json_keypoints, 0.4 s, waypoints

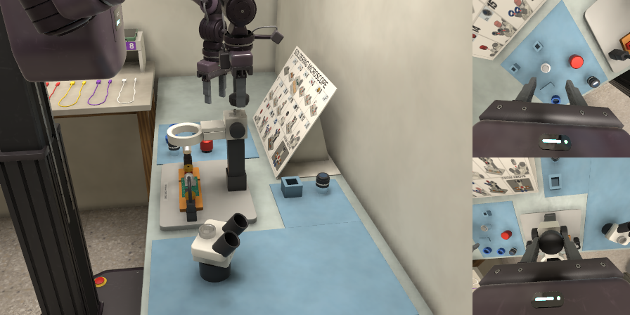R 395 2 270, 0 0 -100, 1 -100 0, 47. L 359 317 153, 0 0 -100, -70 -71 0, 60. Base. Camera 269 -968 655, 10 86 -49, 99 -12 -1
{"right": {"points": [394.5, 1.4, 389.7, 394.5, 35.0, 269.8, 395.0, -31.8, 269.7]}, "left": {"points": [359.0, 316.0, 273.4, 330.8, 288.0, 153.3, 386.6, 345.0, 153.4]}, "base": [0.0, 0.0, 0.000]}

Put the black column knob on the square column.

{"right": {"points": [386.3, 6.0, 382.4, 385.7, 30.7, 262.5, 386.2, -17.3, 262.3]}, "left": {"points": [359.2, 315.7, 273.4, 330.9, 287.8, 153.3, 386.7, 344.8, 153.4]}, "base": [-0.1, 0.1, 0.000]}
